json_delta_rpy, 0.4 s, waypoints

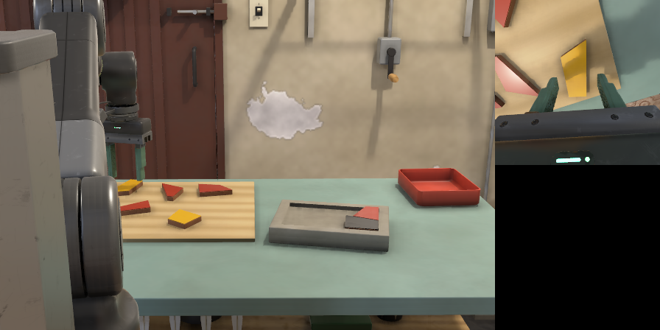R 795 85 45, -1 -1 -100, 30 96 -1, 57. Base. Camera -498 -186 436, 96 1 -28, 0 -100 -1

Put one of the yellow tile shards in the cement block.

{"arm": {"position": {"x": -0.5, "y": -3.1, "z": -20.8}, "rotation": {"roll": 0.2, "pitch": -0.3, "yaw": 0.4}}, "base": {"forward": 0.1, "left": 0.0, "turn_left": 0.0}}
